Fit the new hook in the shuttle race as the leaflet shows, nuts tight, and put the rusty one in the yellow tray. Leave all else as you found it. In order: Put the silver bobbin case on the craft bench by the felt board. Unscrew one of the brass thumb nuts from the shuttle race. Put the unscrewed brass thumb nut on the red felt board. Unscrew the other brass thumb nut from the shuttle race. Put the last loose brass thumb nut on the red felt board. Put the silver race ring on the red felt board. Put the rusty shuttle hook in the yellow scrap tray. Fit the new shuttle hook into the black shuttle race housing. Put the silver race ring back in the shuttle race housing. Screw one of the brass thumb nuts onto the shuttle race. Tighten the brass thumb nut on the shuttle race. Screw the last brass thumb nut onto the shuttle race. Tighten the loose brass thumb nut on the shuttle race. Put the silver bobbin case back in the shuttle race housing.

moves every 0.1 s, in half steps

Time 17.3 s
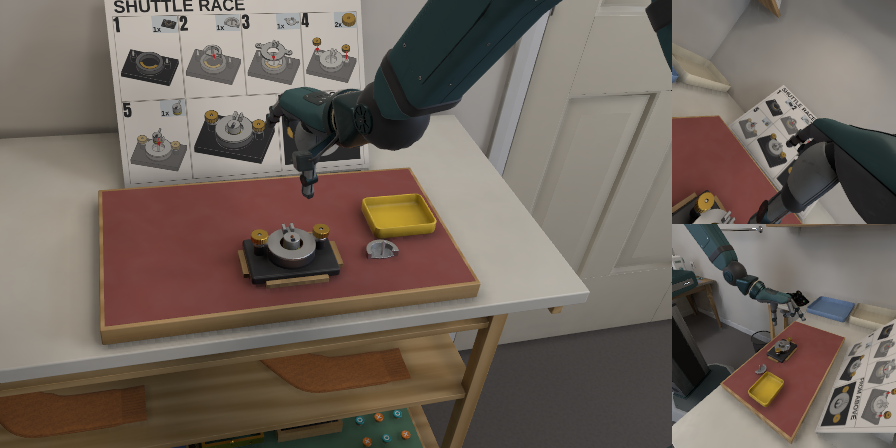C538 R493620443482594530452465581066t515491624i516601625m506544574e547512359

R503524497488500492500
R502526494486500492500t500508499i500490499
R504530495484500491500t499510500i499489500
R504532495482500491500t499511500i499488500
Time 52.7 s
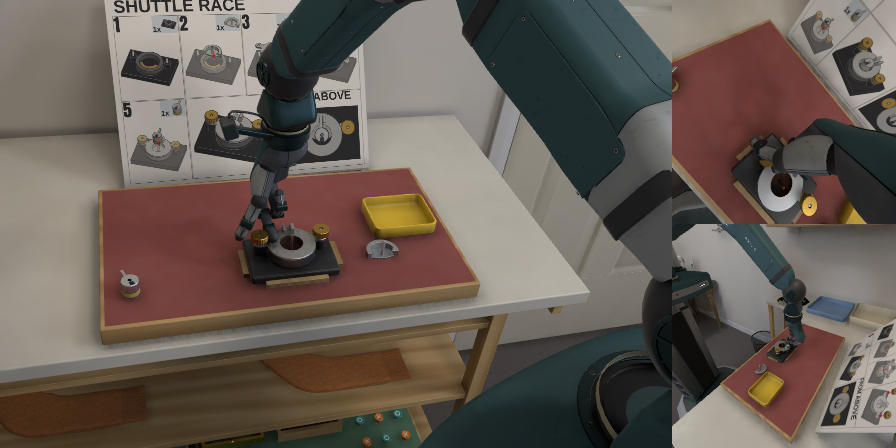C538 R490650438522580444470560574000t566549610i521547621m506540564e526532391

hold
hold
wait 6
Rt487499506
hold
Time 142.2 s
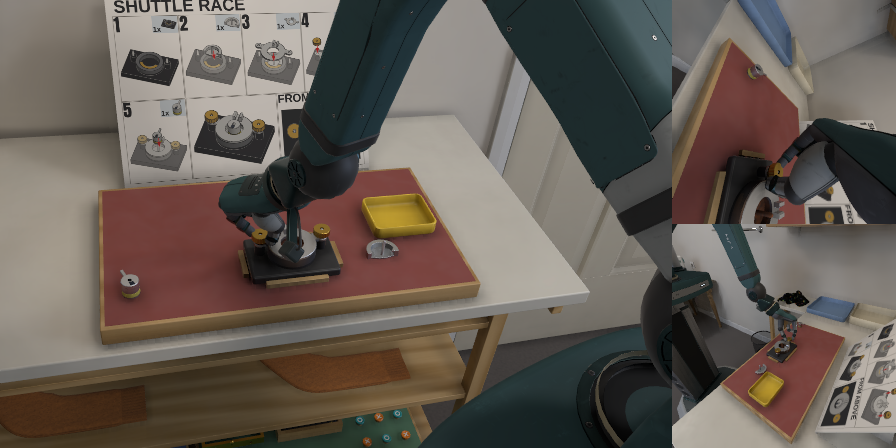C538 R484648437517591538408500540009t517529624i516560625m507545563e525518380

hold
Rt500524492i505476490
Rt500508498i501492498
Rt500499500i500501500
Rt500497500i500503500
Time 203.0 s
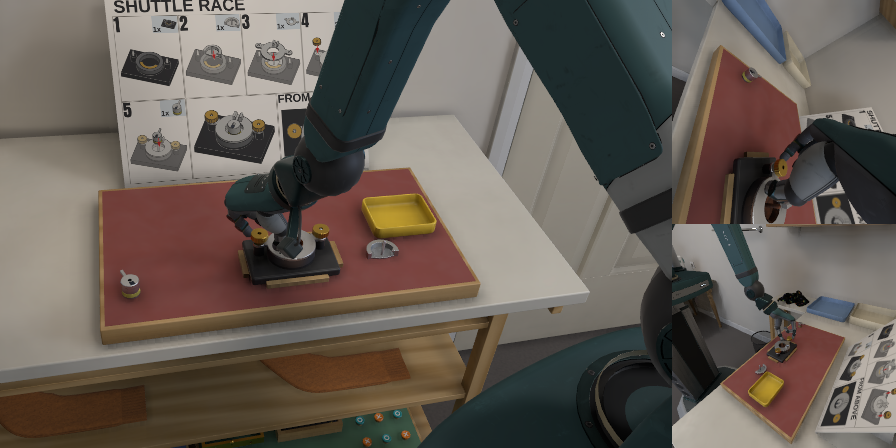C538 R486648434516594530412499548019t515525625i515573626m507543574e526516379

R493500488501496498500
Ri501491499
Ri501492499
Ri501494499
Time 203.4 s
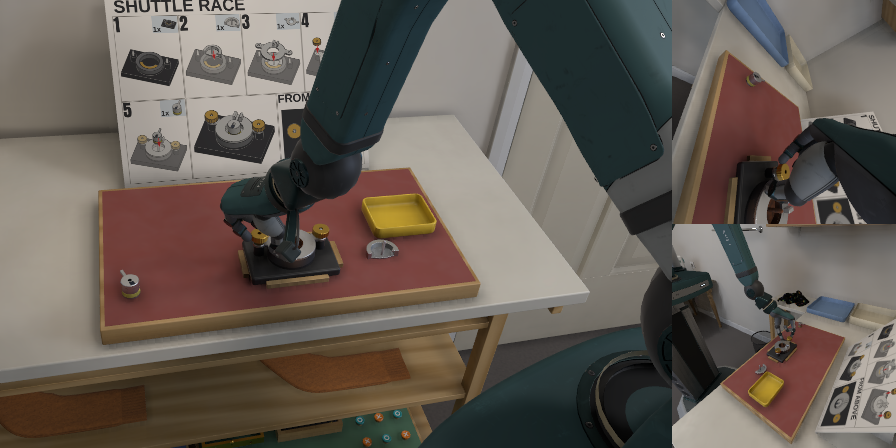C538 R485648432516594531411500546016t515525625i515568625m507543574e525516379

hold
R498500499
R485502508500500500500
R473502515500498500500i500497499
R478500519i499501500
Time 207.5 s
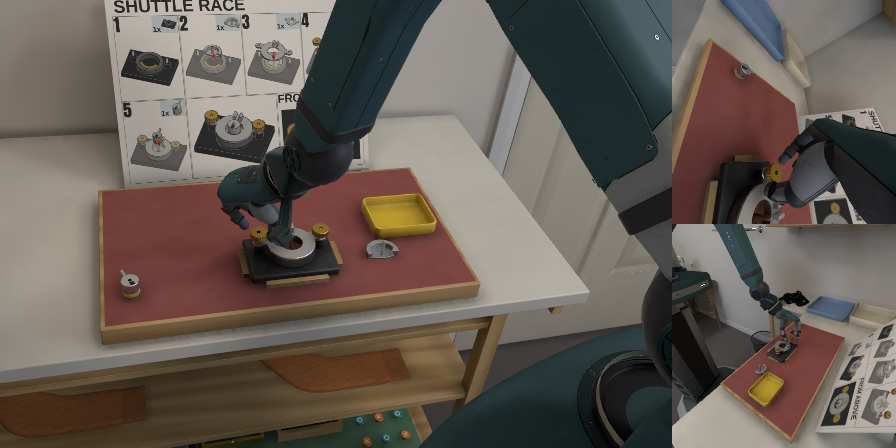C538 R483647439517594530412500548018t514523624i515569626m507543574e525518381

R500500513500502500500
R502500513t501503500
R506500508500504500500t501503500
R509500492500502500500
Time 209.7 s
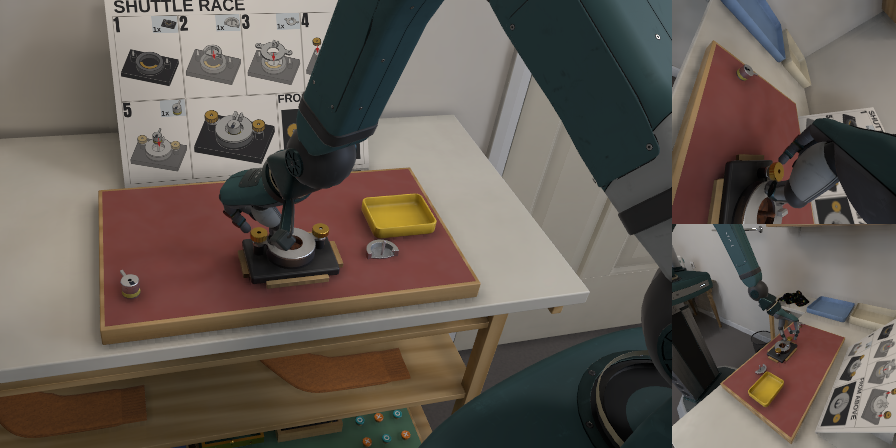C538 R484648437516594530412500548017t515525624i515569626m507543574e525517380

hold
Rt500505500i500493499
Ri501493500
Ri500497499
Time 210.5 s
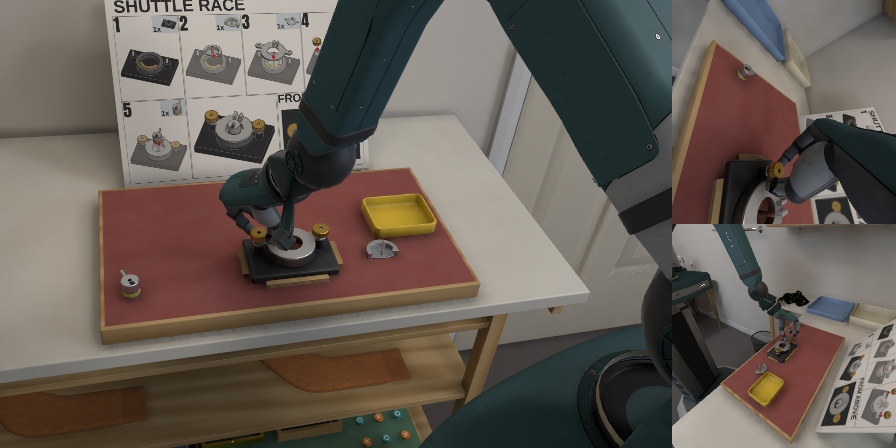C538 R484648437516594530412500548009t515529625i515562626m507543571e525518380

Rm500500497
R500498500m500500497
R501496498i501489496m500500497
R501494498t502513496m500500497
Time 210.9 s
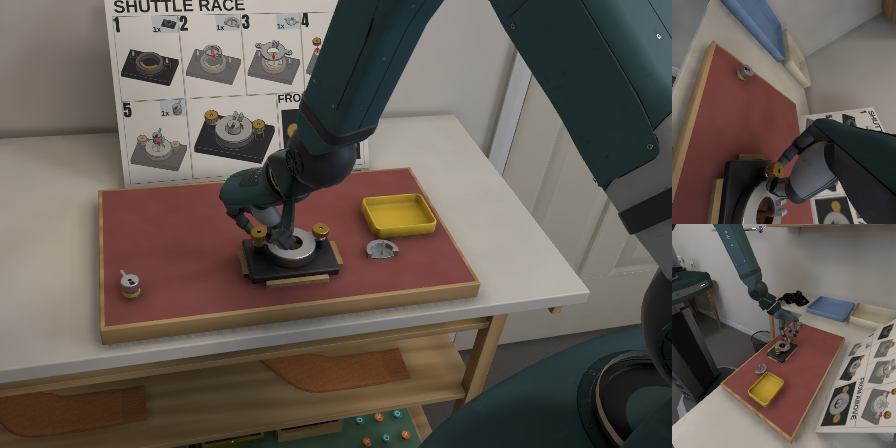C538 R484648437516594530412500548009t514529625i516562626m507544568e525517380

R498494499i502488496m500500497
Rm500500497
R500496500
R500498500m500501498
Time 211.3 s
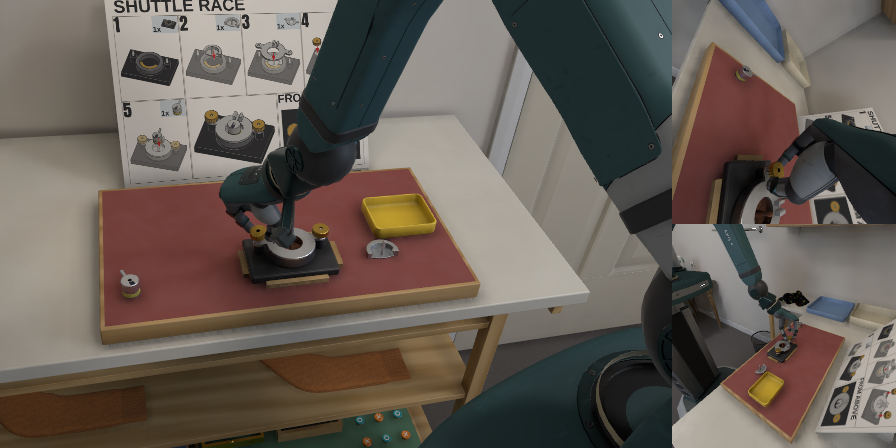C538 R484647437516594530412500548009t515529624i516562625m507544565e526517380

hold
hold
hold
hold
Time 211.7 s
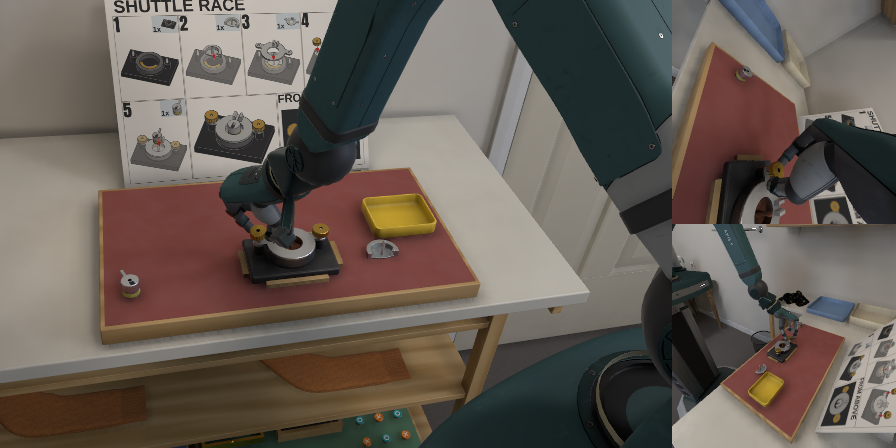C538 R484647437516594530412500548009t515529624i516562625m507545564e526517380

hold
hold
Rt503512497m500500499
R500498500
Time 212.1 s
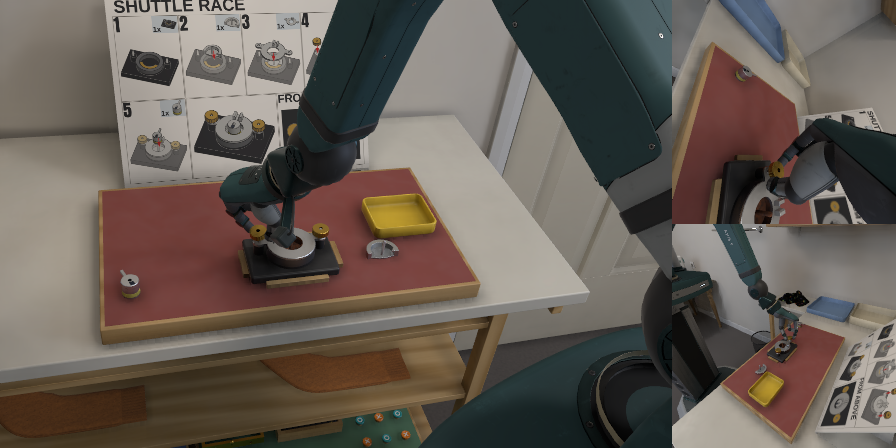C538 R484647437516594530412500548009t515529624i516562625m507545563e526517380

R500494500
R500490500
R501486498
R501486498
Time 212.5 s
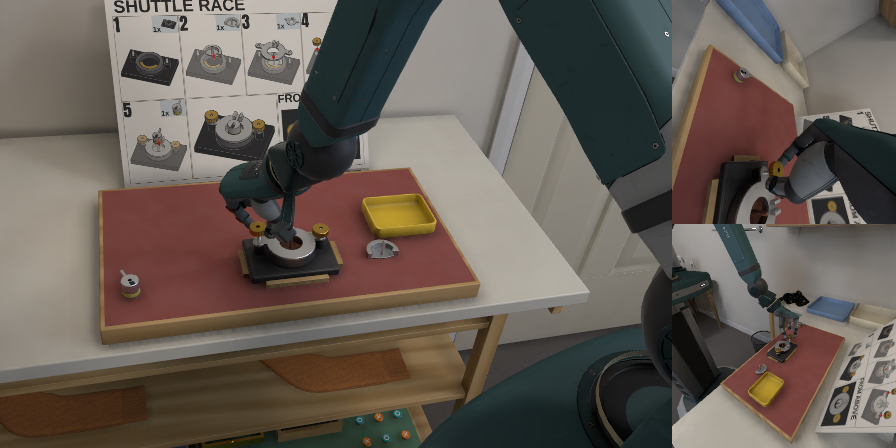C538 R484645437516594530412500548009t516529624i516562625m507545563e526515379

R500486500
R500486500
R500486500
R500490500
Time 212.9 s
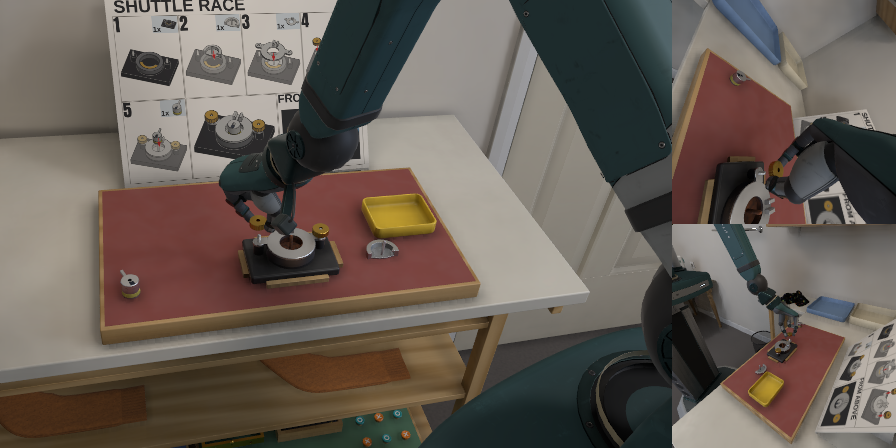C538 R484642437516594530412500548009t516529624i516562625m507545563e527513378

hold
R500498500
hold
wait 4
Rt500512497
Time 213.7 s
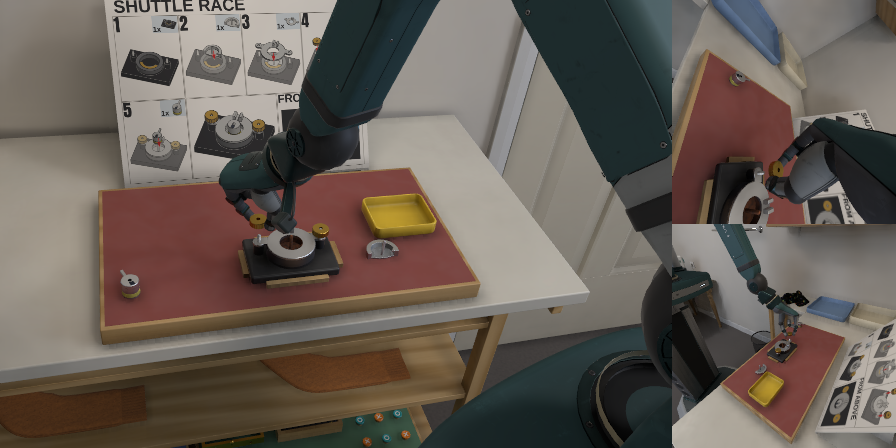C538 R484641437516594530412500548009t516529624i516562625m507545563e527513377

hold
R495500496500498500500
R482500484500496500500
R470502475500492500500
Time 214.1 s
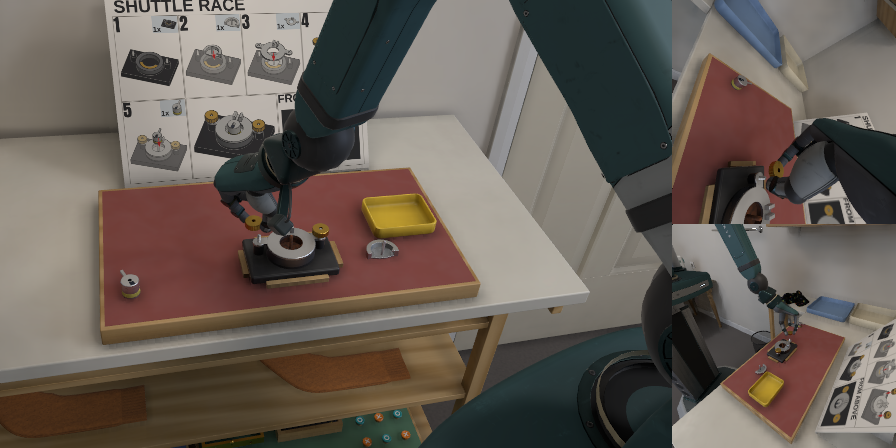C538 R482642435516594530411500546009t516529624i516562625m507545563e527513377

R465504471500490500500
R467506472500490500500
R470508475500492500500
R472508475500492500500
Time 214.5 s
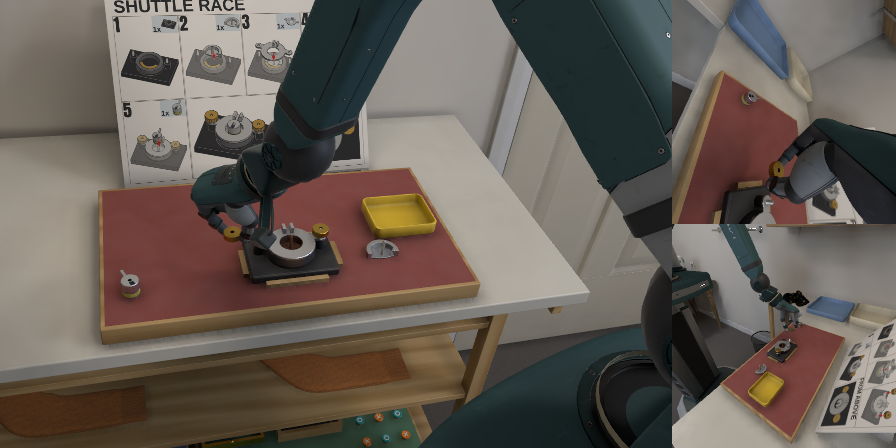C538 R475643430514594531408500540009t516529624i516562625m507545563e523514375

R473510478499494502500
R475512478499494502500
R476518481500494500500
R478524481500494500500
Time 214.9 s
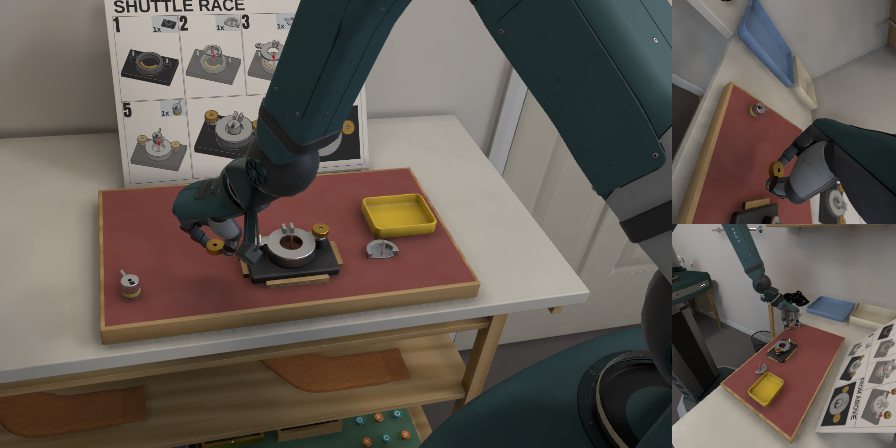C538 R470646426512594532407500536009t516529624i516562625m507545563e520516374

R480532484500494500500
R481534486
R487534488500496500500
R490528491
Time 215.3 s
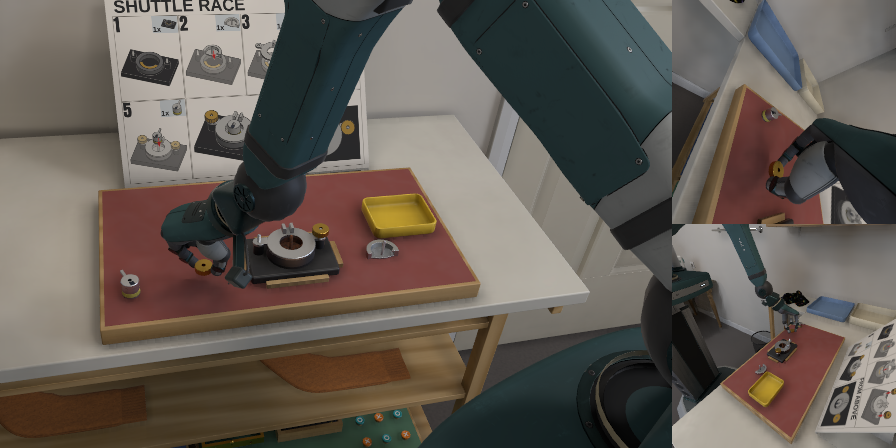C538 R467653423512594532406500533009t516529624i516562625m507545563e516521375

R495520496
R498514499
R500512500
R500510500
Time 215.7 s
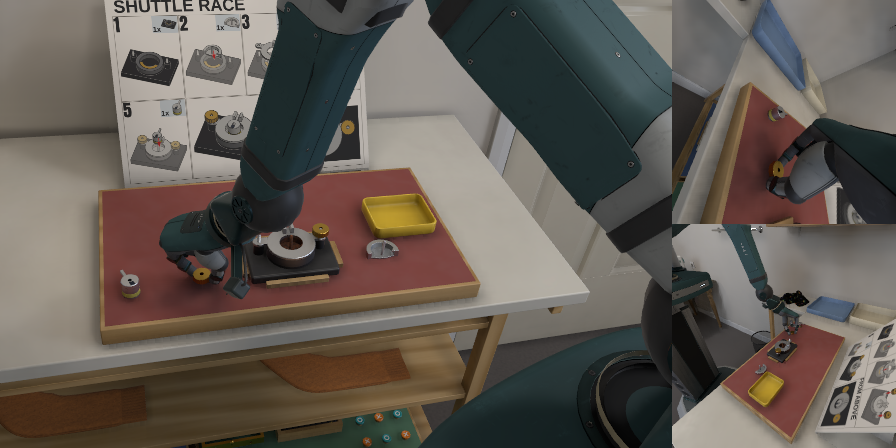C538 R467656423511594532406500533009t516529624i516562625m507545563e514524376

R500508500
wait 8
R500502500
hold
hold
Rt500509498i501491497
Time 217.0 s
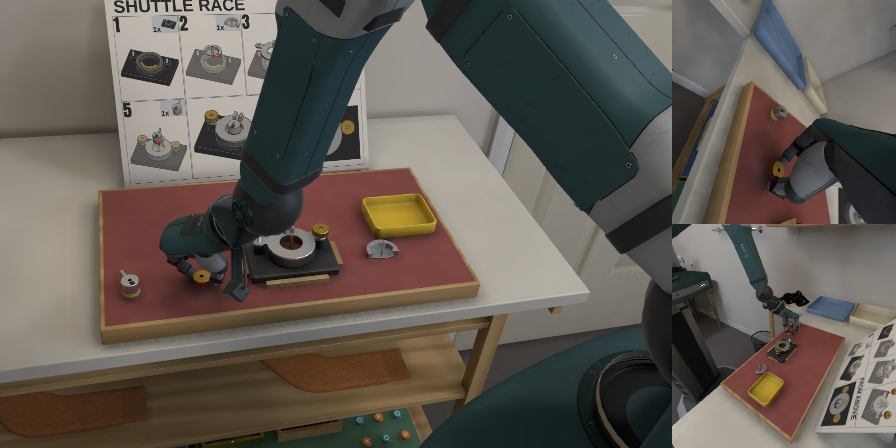C538 R467657423511594532406500533009t515529624i516562625m507545563e514525376

Rt500503499i500497499
Rt500499500i500501500
Rt500497500i500503500
Rt500495500i500505500
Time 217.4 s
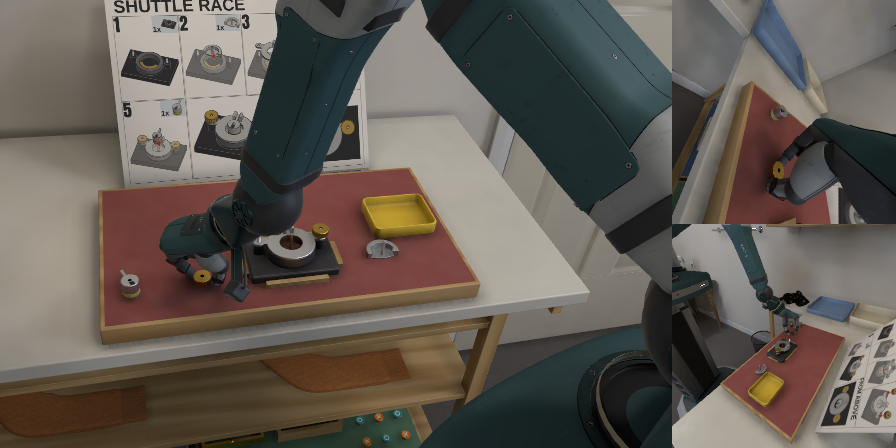C538 R467657423511594532406500533012t515528624i515564625m507545563e514525376

Rt500491500i500510500m500499505
Rt500490500i500511500m500498507
Rt501491500i500510500m499499509
Ri500507500
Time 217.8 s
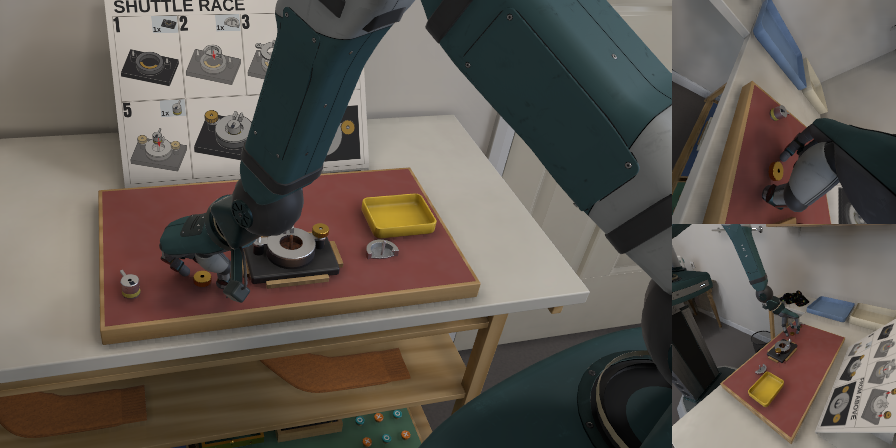C538 R467657423511594532406500533026t515518624i515575625m506543571e514525376

Rm499501504
Rt500504500i500499500
Rt500510499i500493499m501500500
Rt501514498i501488498m501500497
Rt501513498i501488498
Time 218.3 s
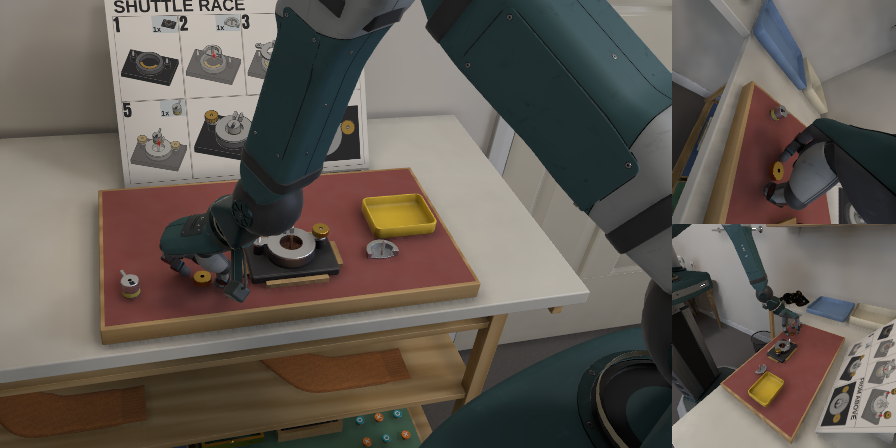C538 R467657423511594532406500533018t515524623i515571624m507544572e514525376

Rt501509499i501492499m500500497
Rt499492502i499506502m499500502
Rt499489502i499508502
Rt499488502i499508502
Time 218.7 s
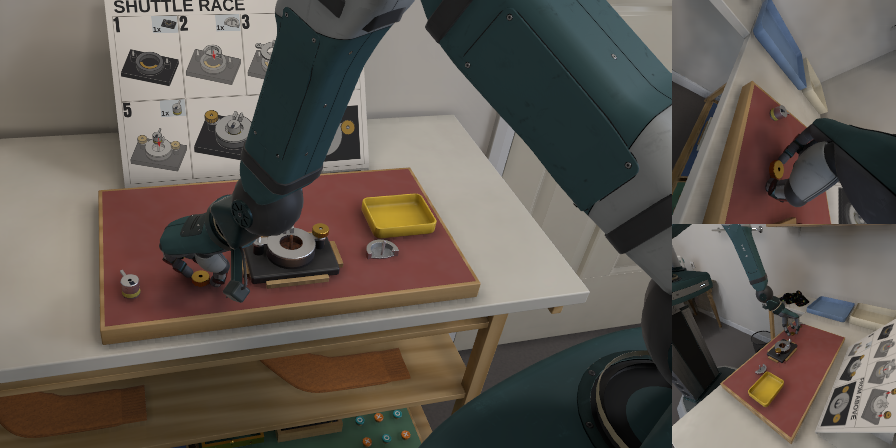C538 R467657423511594532406500533014t515527624i516569625m506543571e514525376

Rt500492501m500500502
Rt501495500m500500502
hold
R500500500t501499500i500501500
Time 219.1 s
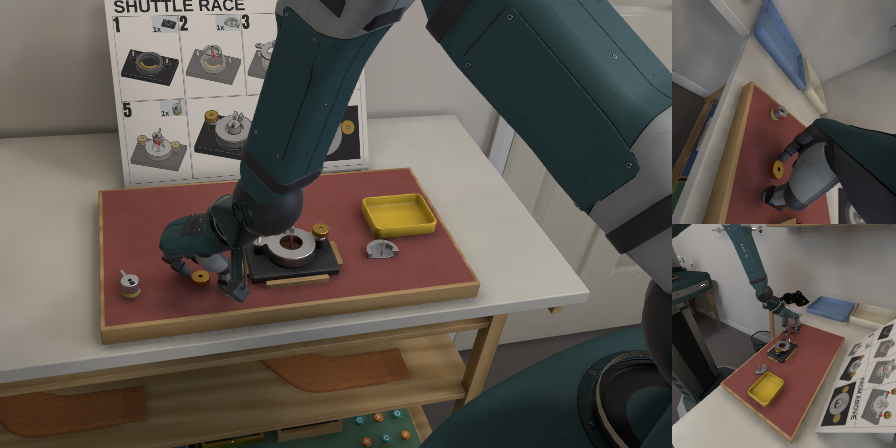C538 R467657423511594532406500533027t515517625i515573626m506543574e514525376

R500486500
R500470500t500503500
R502458501t500504500i500499500
R502458501
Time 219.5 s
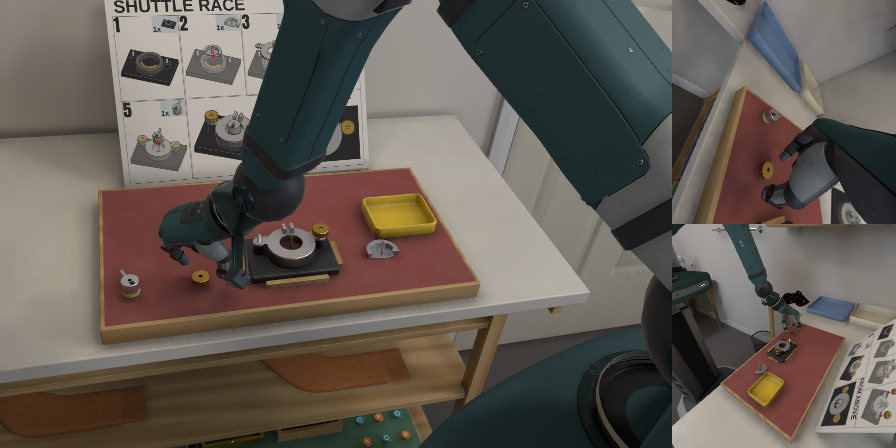C538 R467651423511594532406500533025t515519625i515574626m506543574e515521374

R502466501i500498500
R502474501
R504482501498502499500
R506488502498504501500
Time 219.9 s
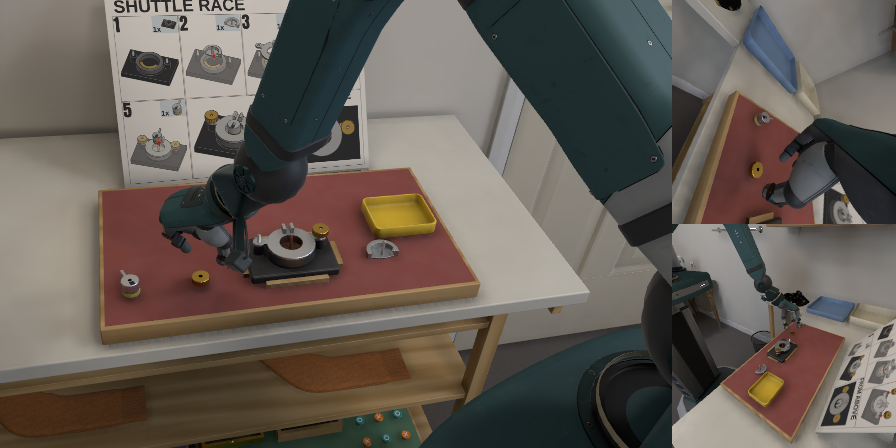C538 R467646423512594532406500534023t515520625i515573626m506543574e518516372

R507492504497508503500
R510494507496510505500
R516494509494514507500
R520494510494516507500
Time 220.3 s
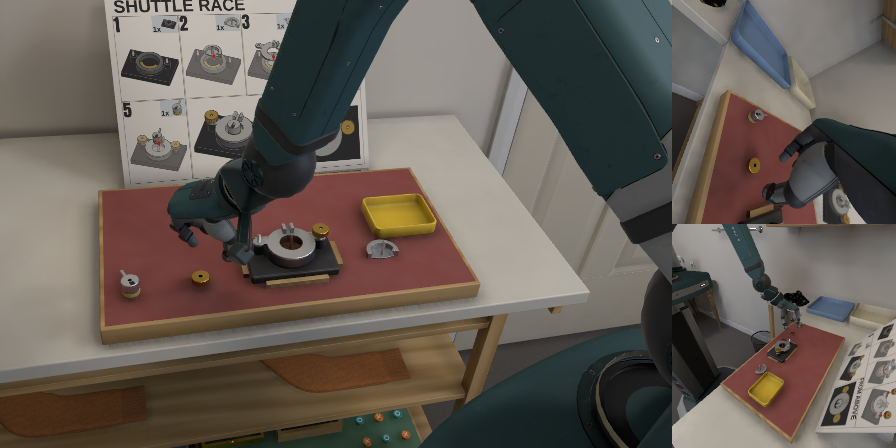C538 R470644424510596528409498542023t515520625i515573626m506543574e519515373

R523492513491520508500
R525492515491522510500
R529492517490526512500
R532494518490528512500
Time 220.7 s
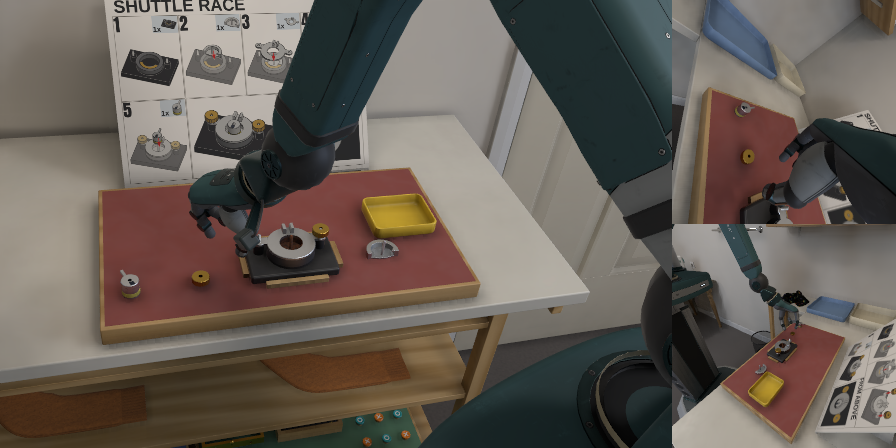C538 R475643426507598520417494556023t515520625i515573626m506543574e523514374

R534496518488528513500
R536496521488530513500
R536496521488530513500
R538496521487532515500
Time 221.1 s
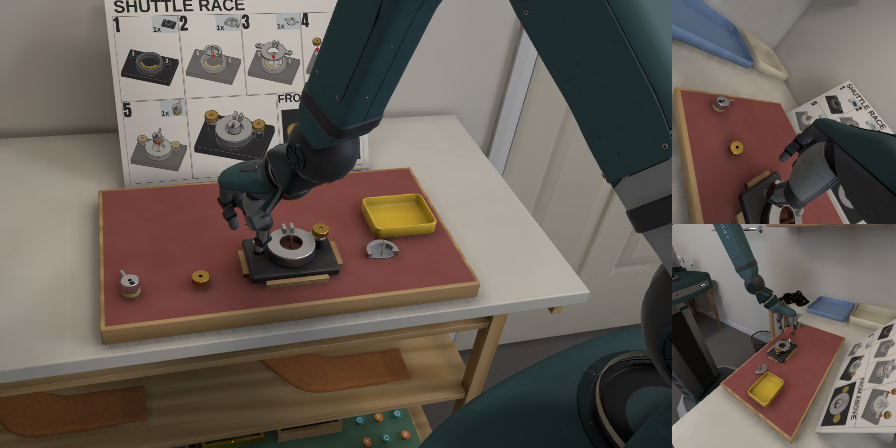C538 R480642430501599511430493571023t515520625i515573626m506543574e526512376

R539496522489532516500
R541496522489534516500
R540496520489534516500
R540498520489534516500
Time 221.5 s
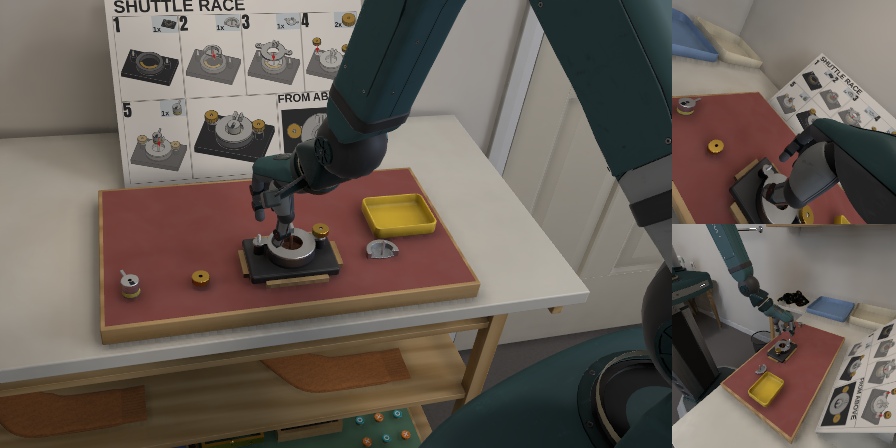C538 R489641434490599503452493587023t515520625i515573626m506543574e531511378

R540498520491532516500
R538500521491530516500
R538500519491530516500
R537500517492528514500
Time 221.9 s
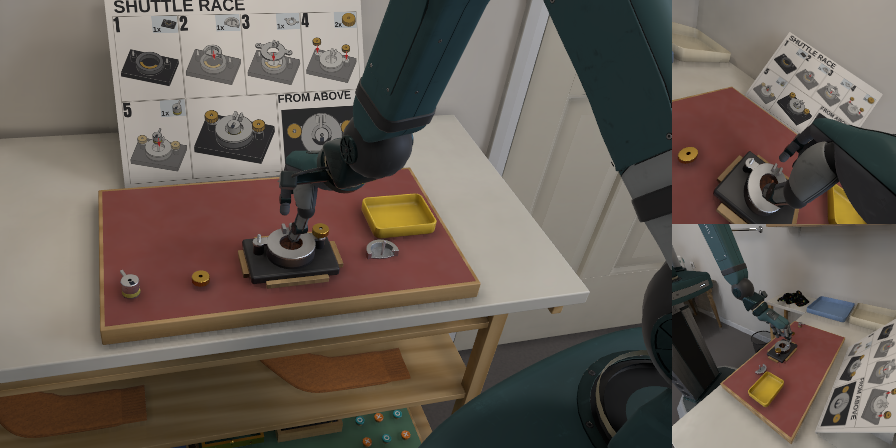C538 R495641437480598500470494595023t515520625i515573626m506543574e535511380

R535498516492526514500
R533498516492524512500
R529500515495522511500
R528500512495520511500
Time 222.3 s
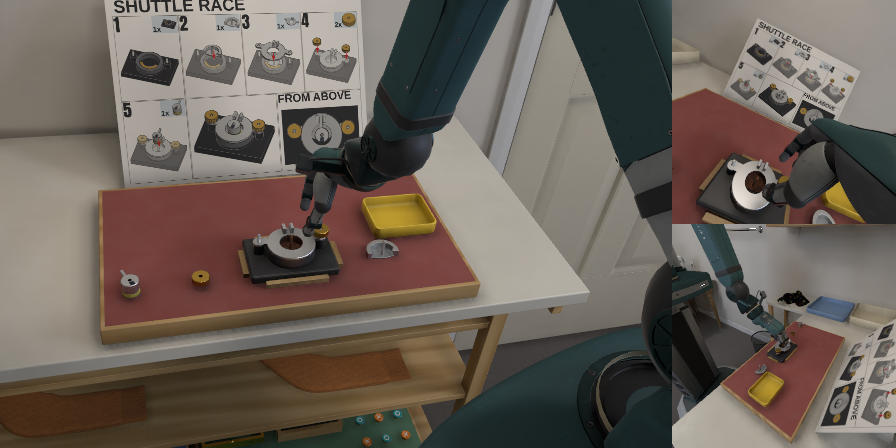C538 R501641440470596500490497599023t515520625i515573626m506543574e538511382

R524500511495518509500
R520498510496514507500
R514500508499510504500
R511500505499506502500
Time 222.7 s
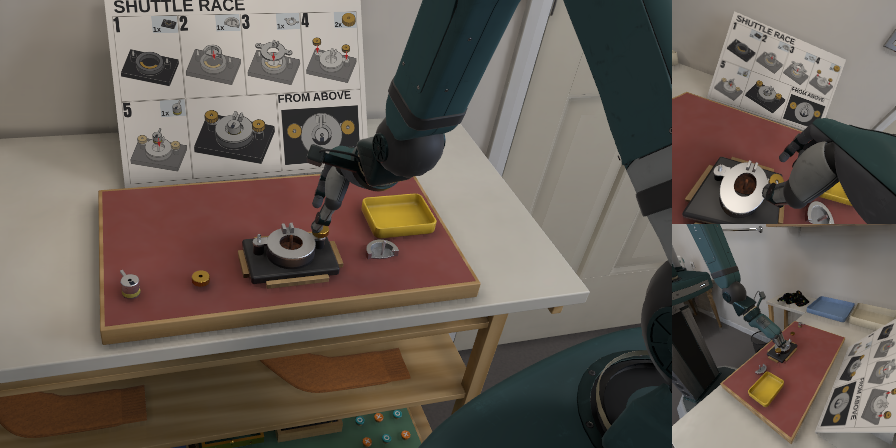C538 R505641442466594500499499600023t515520625i515573626m506543574e540511383

R508502502499504502500
R506504502
R505510504
R503516503
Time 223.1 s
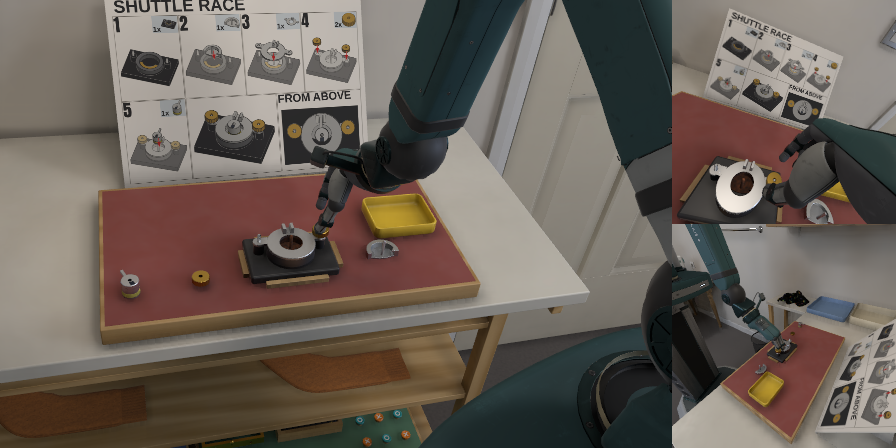C538 R506642442465594501501500600023t515520625i515573626m506543574e540512384

R504520501
R504522501500500500500
R502524501
R502524501
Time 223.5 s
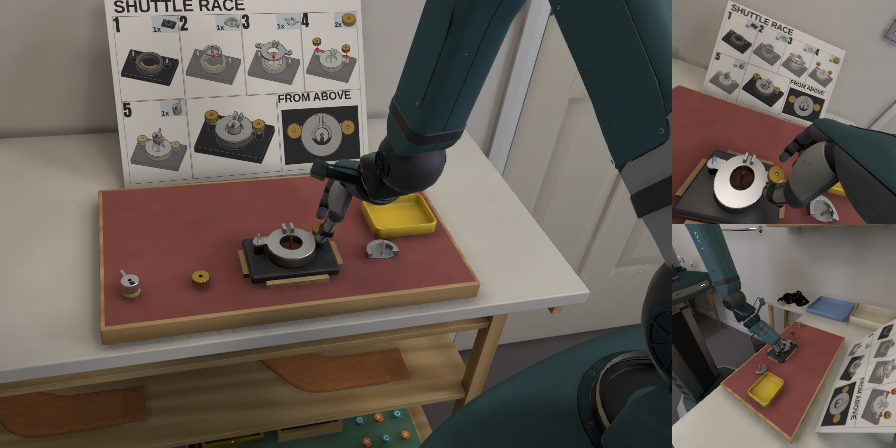C538 R506647443466594501501500600023t515520625i515573626m506543574e539515387

R500516500
hold
hold
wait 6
Rt500506500i500493500
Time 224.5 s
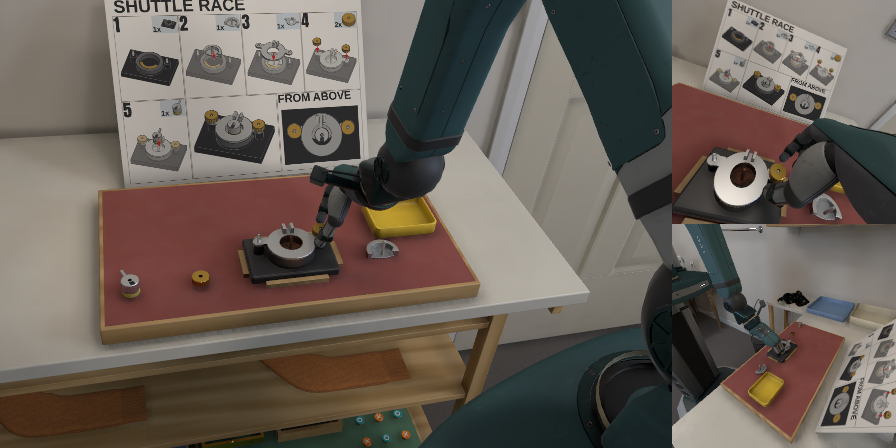C538 R506648443466594501501500600023t515520625i515573626m506543574e539517388

hold
Rt500506499i500492499
Rt500506499i500492499
hold
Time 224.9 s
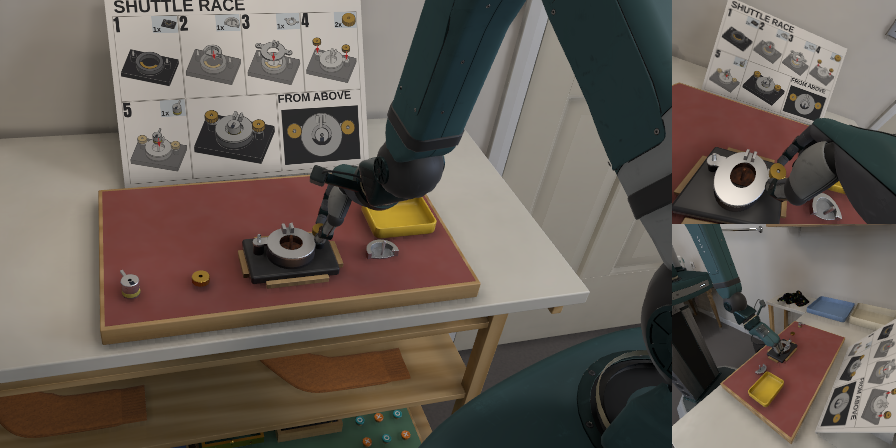C538 R506648443466594501501500600011t516528624i515564625m506543574e539517388

Ri500495500
R500500500501498498500t500507498i501492497m500500499
R499500502500492494500t501519494i503481492m500500497
R499498502500486487500t503530488i506471486
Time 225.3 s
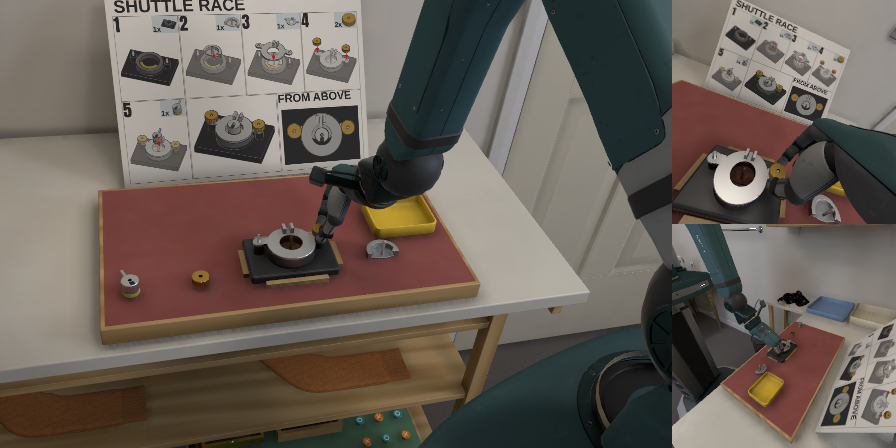C538 R506648443467595500499500600009t516529624i515562625m506544573e539517388

R498498501501480482500m500500497
R498498501502474480500t503530488i506472487m500500497
R496498499502472478500t502530488m500500497
R496498499504472480500m500500497
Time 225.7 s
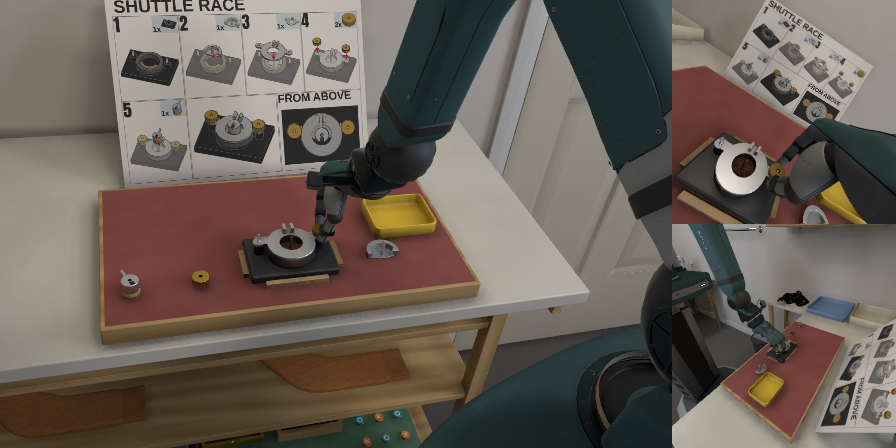C538 R506648443483598497480500598008t517529624i515561625m506544569e539516387

R496498499506474481500
R496498499506474481500m500500497
R496498499506474481500
R496498499507472483500
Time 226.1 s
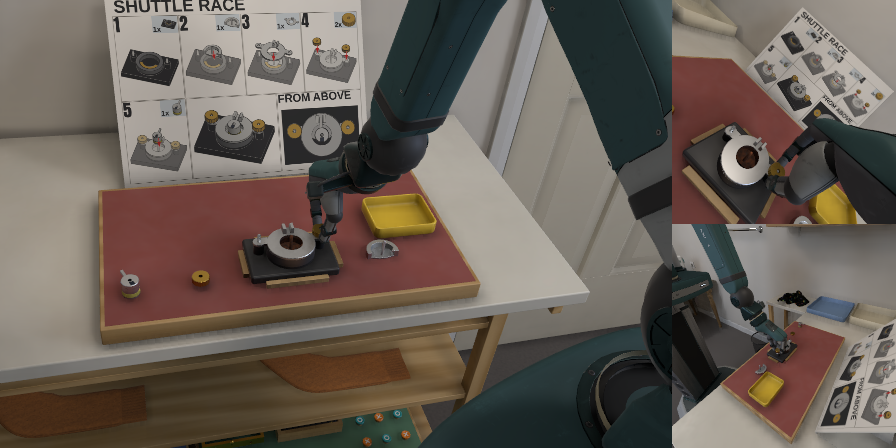C538 R506648443497600499462500592008t517530624i515561625m506544566e538516386

R497498497509472484500m500500497
R497498497509474484500
R497500497509474484500
R497500497509474484500t500529488m500501498
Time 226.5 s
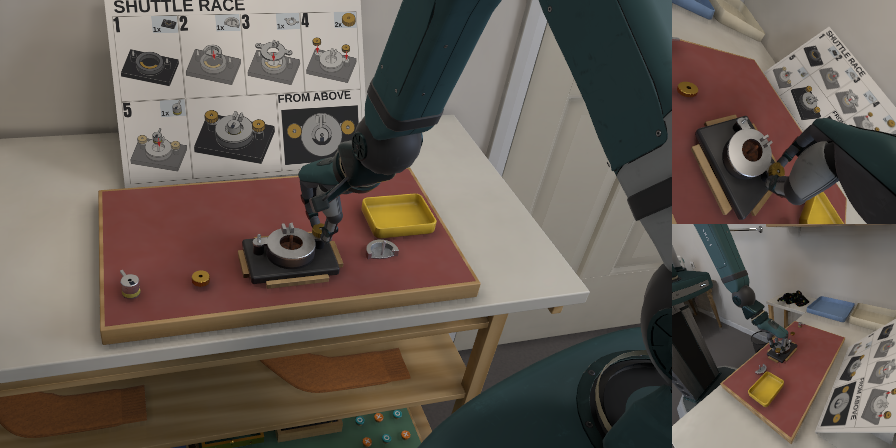C538 R506648443508600506445500583008t517530624i515561625m506544564e537515385

R497500497511472484500
R499500498513472485500
R499500496513474485500
R499500496515474486500
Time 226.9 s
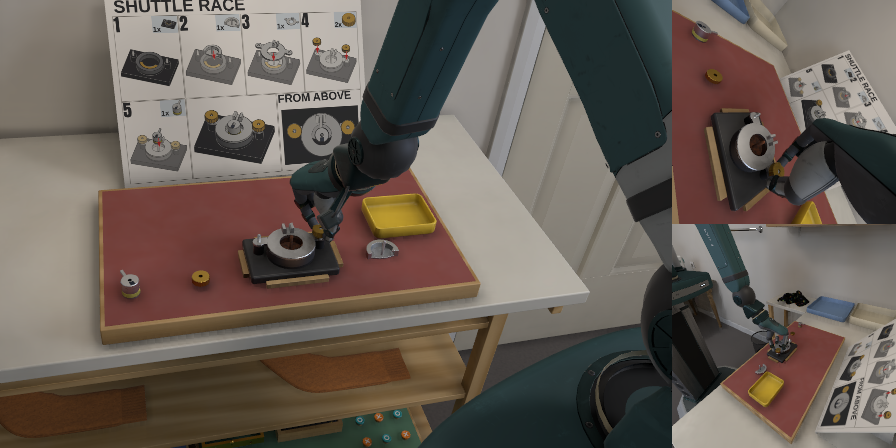C538 R505648443516598515431500573008t517530624i515561625m506545562e536515385

R499500496515474486500
R499500496517474486500
R499500496514478487500
R501500498511484491500
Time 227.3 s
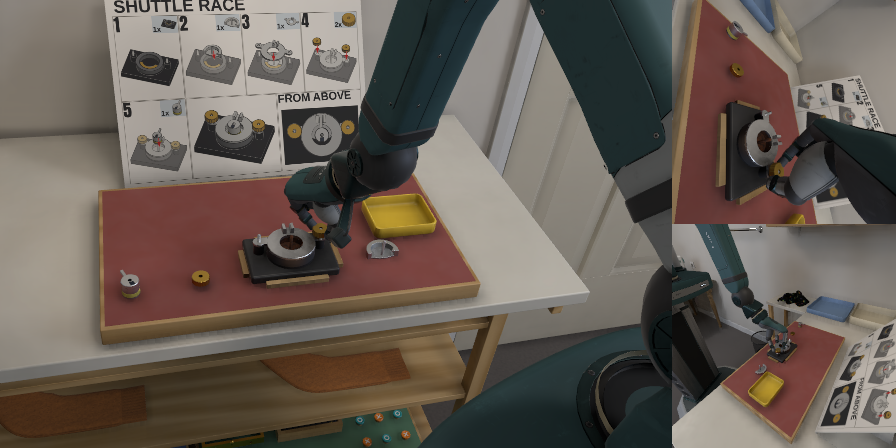C538 R505648442521593530419500558008t516530624i515562625m506545562e535516385

R501500498
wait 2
Rt501525491i505474489
Rt500511497i502489497
Rt500499500i500501500
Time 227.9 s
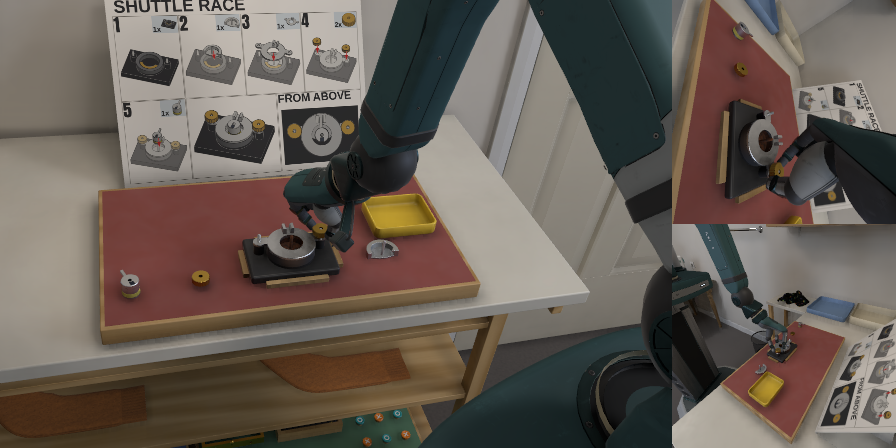C538 R505648442522592532418500557009t516530624i515562625m506545562e535516385

Rt500497500i500503500
Rt500495500i500504500
hold
hold
Ri500502500m500499505
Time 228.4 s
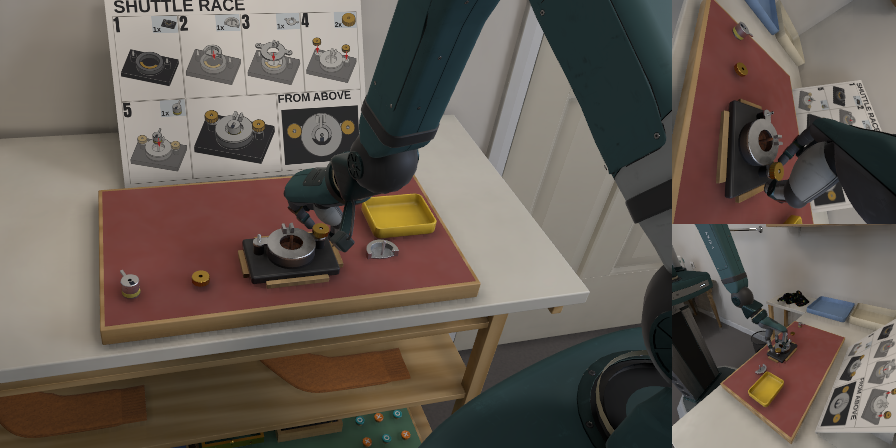C538 R505648442522592532418500557016t516525624i515567625m506545562e535516385

Rm500499506
R499500502494508505500t499500500i500502500m500500506
R501498504486520511500m500500503
R503498505480532517500m500500502
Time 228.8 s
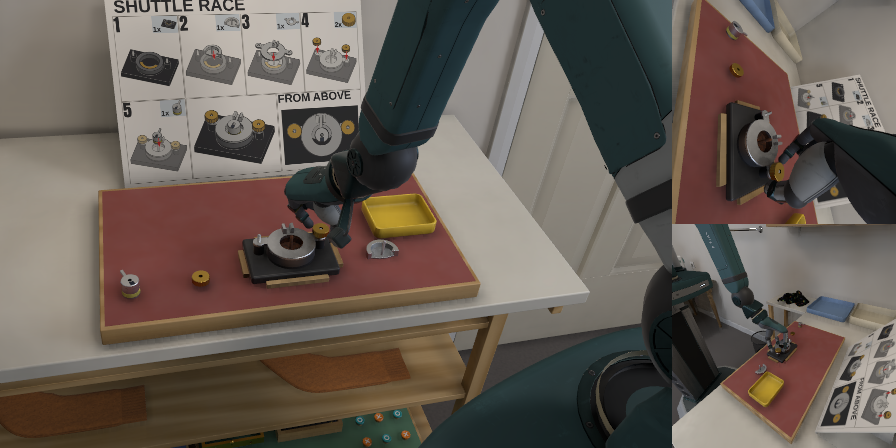C538 R505648442521594528420500560017t516524624i515569625m506544568e535516385

R503498505477538521500m500500502
R503498505480536519500m500500502
R503498505484532518500m500500502
R503498503492520512500m500500502
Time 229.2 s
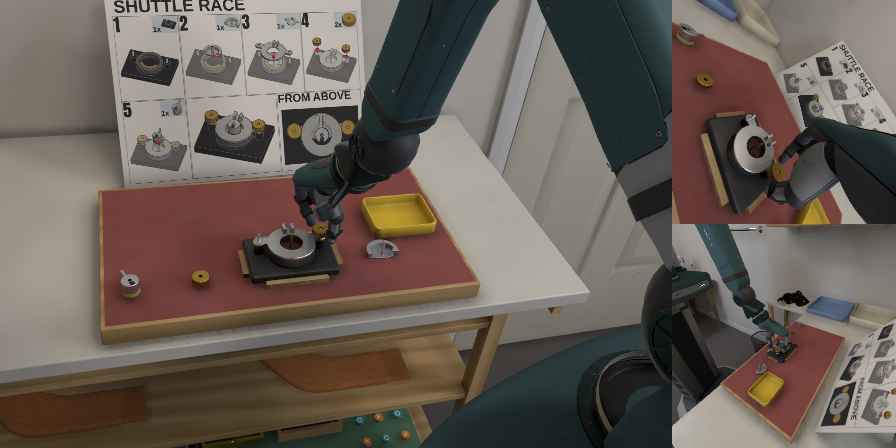C538 R505648443513599510437500578017t515525624i515569625m506544570e536515385

R502500501496508505500m500500502
Rm500500502
Rm500500502
Rm500500502
hold
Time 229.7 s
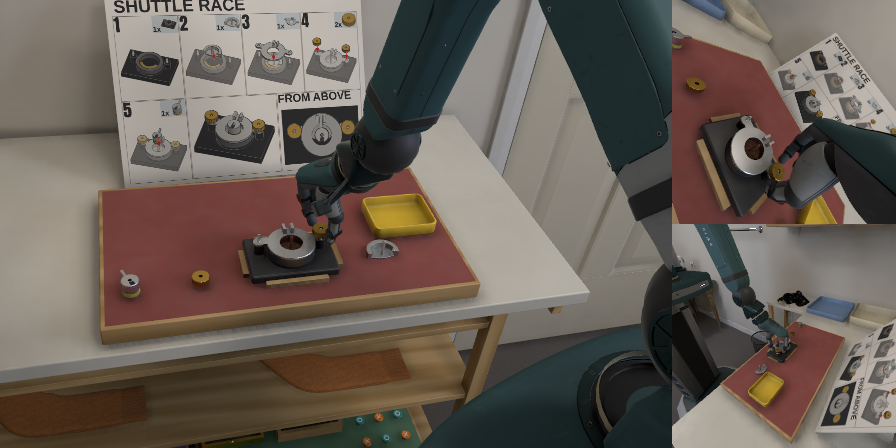C538 R506648443510599507442500581017t515525624i515569625m506544574e537515385

hold
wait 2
R516500501500504500500
R529498502500506500500
R521498498
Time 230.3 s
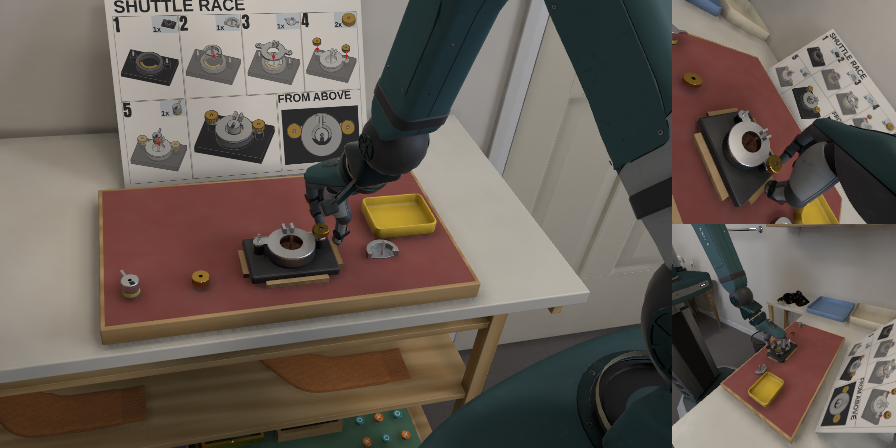C538 R509648443509599507444500583017t515525624i515569625m506544574e538515386

R504500493500500500500
R492500491500498500500
R489500495500496500500
R489500495
